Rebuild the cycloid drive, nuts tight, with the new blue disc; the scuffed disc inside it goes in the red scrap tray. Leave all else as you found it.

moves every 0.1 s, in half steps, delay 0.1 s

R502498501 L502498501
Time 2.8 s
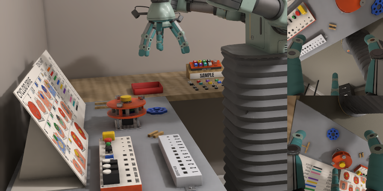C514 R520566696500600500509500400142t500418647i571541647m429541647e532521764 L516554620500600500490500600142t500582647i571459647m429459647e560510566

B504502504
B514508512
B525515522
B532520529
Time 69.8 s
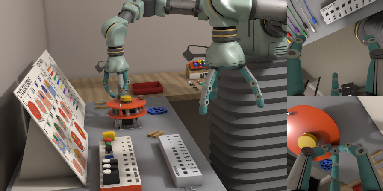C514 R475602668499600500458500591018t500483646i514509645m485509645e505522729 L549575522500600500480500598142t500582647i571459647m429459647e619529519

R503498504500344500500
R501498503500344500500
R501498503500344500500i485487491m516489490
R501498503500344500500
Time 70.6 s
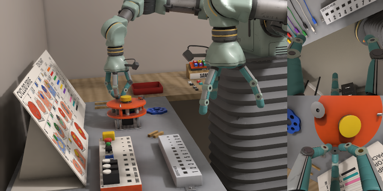C514 R475602668500600499410500455018t500483646i514509646m485509645e506519728 L549575522500600500480500598142t500582647i571459647m429459647e619529519

hold
hold
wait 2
R501492503t500507497i492493496m508494496
R501488503500508500500t500501500i499500500m501500500
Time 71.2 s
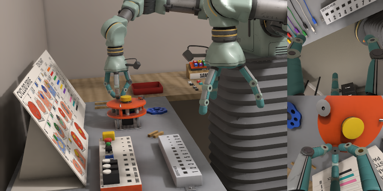C514 R475602668500600499414500450018t500483646i514509646m485509645e506518728 L549575522500600500480500598142t500582647i571459647m429459647e619529519

R502488501500550500500t500498500i501501500m499501500
R504490502500596500500t500497500i502501500m498501500
R502492501500634500500t500497499i503501499m497501499
R504496502500650500500
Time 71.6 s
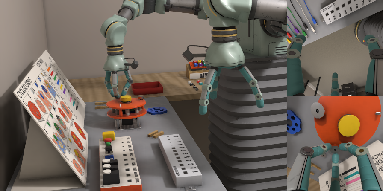C514 R475601668500600500405500469023t500481646i516510646m484511646e506518728 L549575522500600500480500598142t500582647i571459647m429459647e619529519

R501498503500656500500t500498500i503501500m498501500
R501498503500658500500t500498501i502501501m498501501
R501498503500660500500t500498501i502501501m498501501
R504498502500660500500t500498501
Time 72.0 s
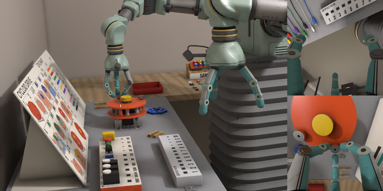C514 R475600668500600500413500550028t500478646i519511646m481511645e506519728 L549575522500600500480500598142t500582647i571459647m429459647e619529519

R504498502500660500500m498500501
R502498501502660501500t500499500
R501498503500660500500
R501498503500660500500
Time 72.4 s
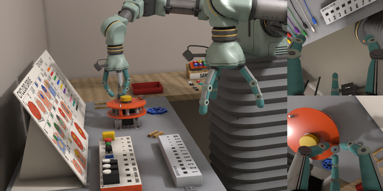C514 R475600668500600500484500599031t500476647i520512646m479512647e505521729 L549575522500600500480500598142t500582647i571459647m429459647e619529519

R501498503500660500500
R503498504500660500500
R503496504500660500500
R504498502500660500500
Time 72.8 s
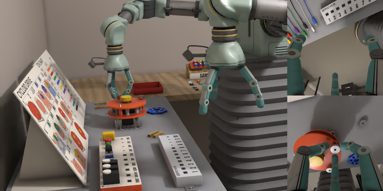C514 R474600668501600500566500575032t500476647i520512647m479512647e505524730 L549575522500600500480500598142t500582647i571459647m429459647e619529519

R502498501500660500500
R502498501502660501500
R501498503502660501500
R503498504500660500500
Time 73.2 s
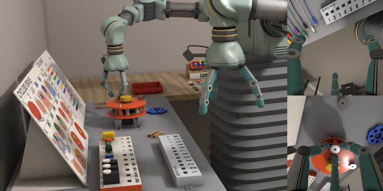C514 R475600668500600500600500497032t500476647i520512647m479512647e505527731 L549575522500600500480500598142t500582647i571459647m429459647e619529519

R503498504500660500500
R504498502500660500500
R502498501500660500500
R501496503500652500500
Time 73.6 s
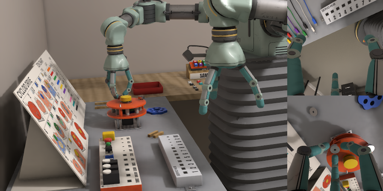C514 R475600668501600500561500421032t500476647i520512647m479512647e505530731 L549575522500600500480500598142t500582647i571459647m429459647e619529519

R501498503500612500500
hold
hold
hold
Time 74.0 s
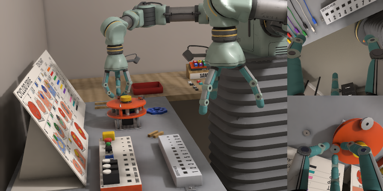C514 R475600668500600500498500400032t500476647i520512647m479512647e505533732 L549575522500600500480500598142t500582647i571459647m429459647e619529519

hold
hold
Rt500505500i496498500m505498500
R502500501
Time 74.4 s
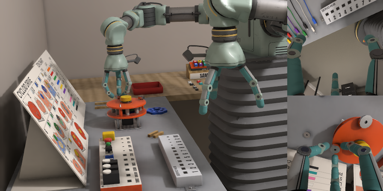C514 R475600668501600500494500400032t500476647i520512647m479512647e505534732 L549575522500600500480500598142t500582647i571459647m429459647e619529519

R502502501t500505500i496498500m505498500
R502504501499498502500t500501499i499499499m502499499
R503504504499484502500t500504498i494497497m506496497
R503504504500462500500t500507497i491495496m509495496
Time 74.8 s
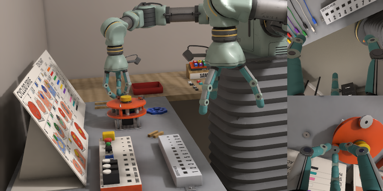C514 R475601668500600500495500400023t500480646i517510646m484510646e505534732 L549575522500600500480500598142t500582647i571459647m429459647e619529519

R501502503500422500500t500506498i493496497m507496497
R501502503500386500500t500506498i494495497m508496496
R501500503500362500500t500506498i493495497m509495496
R501500503500350500500t500508497i491494496m510495495
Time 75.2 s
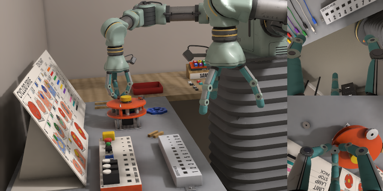C514 R475601668500600500537500407020t500482646i515509645m485509646e505533732 L549575522500600500480500598142t500582647i571459647m429459647e619529519

R501500503500346500500i490494495m511494494
R502500501500344500500
R502500501500344500500
R502500501500344500500
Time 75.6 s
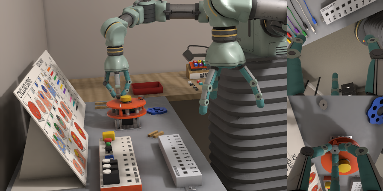C514 R475601668500600500594500466019t500482646i515509645m485509645e505529731 L549575522500600500480500598142t500582647i571459647m429459647e619529519

R502500501500346500500
R502500501500344500500
R502500501500344500500
R502500501500344500500
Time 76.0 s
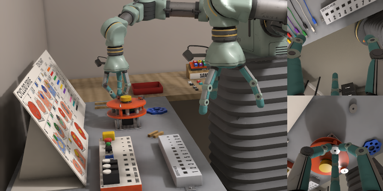C514 R475601668500600501587500549019t500483646i515509645m485509645e505526730 L549575522500600500480500598142t500582647i571459647m429459647e619529519

R504500502500344500500
R504500502500344500500
R504500502500344500500
R503500504500346500500
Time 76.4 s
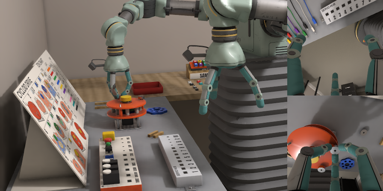C514 R475601668500600501520500598019t500483646i515509645m485509645e505523729 L549575522500600500480500598142t500582647i571459647m429459647e619529519

R503500504501346498500
R503500504501344498500
R503500504501344498500
R503500504500344500500
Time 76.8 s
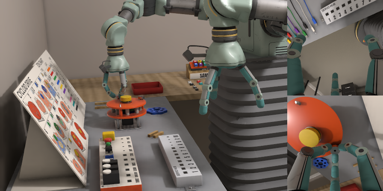C514 R475601668500600500439499579019t500482646i515509645m485509645e505521728 L549575522500600500480500598142t500582647i571459647m429459647e619529519

R503500504500346500500
R504500502500346500500
R502500501500344500500
R501500503500352500500
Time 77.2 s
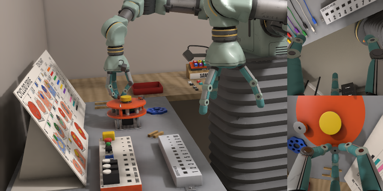C514 R475601668499600500400499506019t500482646i515509645m485509645e506519728 L549575522500600500480500598142t500582647i571459647m429459647e619529519

R501494503500392500500
R503488504500438500500
R503476504
R501466503
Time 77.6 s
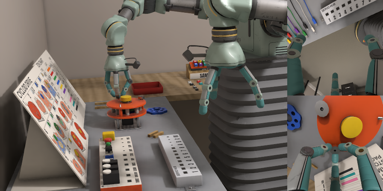C514 R475601668500600500413500451019t500482646i515508645m485509645e506518728 L549575522500600500480500598142t500582647i571459647m429459647e619529519

R502470501
R502480501
hold
hold
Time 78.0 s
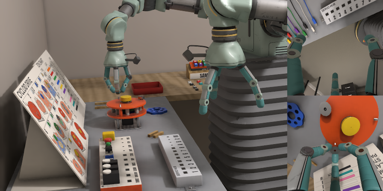C514 R475597668500600500414500450019t500482646i515508645m485509645e506515728 L549575522500600500480500598142t500582647i571459647m429459647e619529519

hold
R508484542500532500500
R513472581500564500500
R517472621500592500500
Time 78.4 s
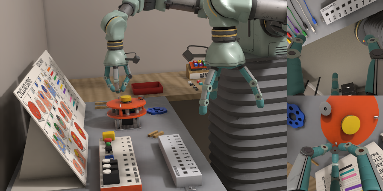C514 R475596671500600500410500456019t500482646i515508645m485509645e507515729 L549575521500600500480500598142t500582647i571459647m429459647e619529519

R521482639500602500500
R521492648500606500500
R521496648500608500500
R520498650500610500500t500509496i490496496m510493495
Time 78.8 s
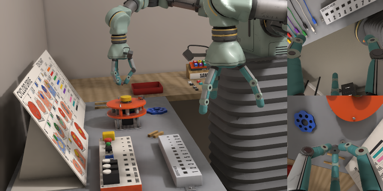C514 R478593692499600500401499510019t500482646i515508645m485509645e512512748 L549575522500600500480500598142t500582647i571459647m429459647e619529519

R523498649500610500500
R522498650500610500500
R522498650500608500500
R522500650501608498500t500505498i494496498m508495497
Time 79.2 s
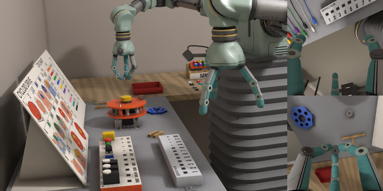C514 R480593716499600500425499566019t500483646i515509646m485509646e522514767 L549575522500600500480500598142t500582647i571459647m429459647e619529519

R521504648500608500500
R520528636500610500500i494496497
R516556618500610500500m508495496
R514594583501608498500
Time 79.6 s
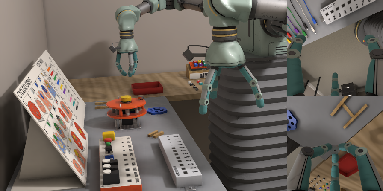C514 R483595739500600500475500597020t500482646i515509646m485509646e534519783 L549575522500600500480500598142t500582647i571459647m429459647e619529519

R509618549501606498500t500507497i492495496m510494495
R504622522500598500500t500508496i491495495m511494494
R503612508502584501500i490495495m511493494
R504586502501558503500
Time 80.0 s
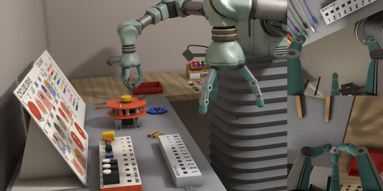C514 R484613747501600500532500595019t500483646i515509646m485509646e537528787 L549575522500600500480500598142t500582647i571459647m429459647e619529519

R503560499m511493494
R503534499499512502500
R502514501t500505498i494497497m508495496
hold
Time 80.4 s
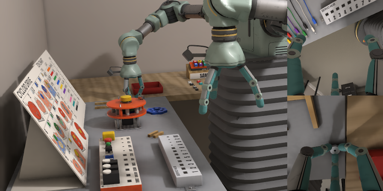C514 R485623747500600500549500587019t500483646i515509646m485509646e536534786 L549575522500600500480500598142t500582647i571459647m429459647e619529519

hold
R502500501m507496497
R502498501t500502499i498499499m502499499
Rt500499500i501500500m499500500
R502494501t500498500i502501500m498501500e496492495
R502480501t500496500i503502500m497501500
R502462501500504500500i503502500m497502500
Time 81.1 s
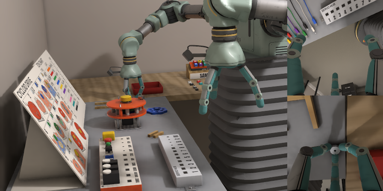C514 R485623747500600500550500587022t500481646i516510646m483510646e536534786 L549575522500600500480500598142t500582647i571459647m429459647e619529519

R502428501500528500500
R503400499500556500500t500498500i502501500m498501500
R504376493500578500500i502501500m498501500
R506372480500590500500
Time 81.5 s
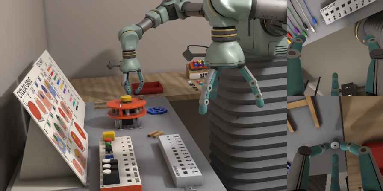C514 R484614747500600500560500580029t500478646i519511646m480511646e537530787 L549575522500600500480500598142t500582647i571459647m429459647e619528519

R510390449500594500500t500499501i501500501
R513416417501596498500t500499501i501500501e471462469
R517450387501596498500
R518474372501598498500
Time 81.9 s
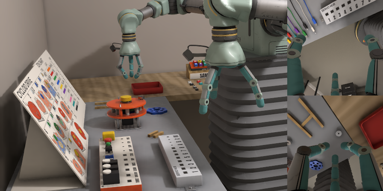C514 R485596741500600500591500541032t500476647i521512647m479512646e538524787 L549575522500600500480500598142t500582647i571459647m429459647e619528519

R520488364500598500500
R523496363500598500500
R523498363498598499500
R523498363497598501500
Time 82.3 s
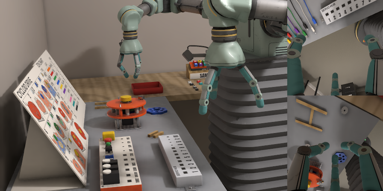C514 R488593720500600501599500489033t500476647i521512647m479512646e528522777 L549575522500600500480500598142t500582647i571459647m429459647e619529519

R523498363497598501500
R521498362500598500500
R520498364500598500500
R520498364500598500500e444514386
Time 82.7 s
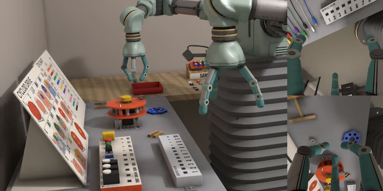C514 R491593698500600500579500439033t500476647i521512647m479512646e517524763 L549575522500600500480500598142t500582647i571459647m429459647e619529519

R522498365497598501500
R522500368497596501500
R521502380497588501500
R518506399498576499500
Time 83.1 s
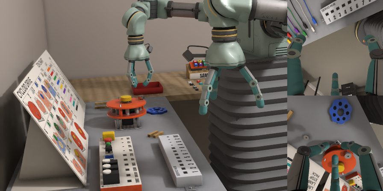C514 R494593676500600500537500407033t500476647i521512647m479512646e508527744 L549575522500600500480500598142t500582647i571459647m429459647e619529519

R511506434500552500500
hold
hold
R503498499
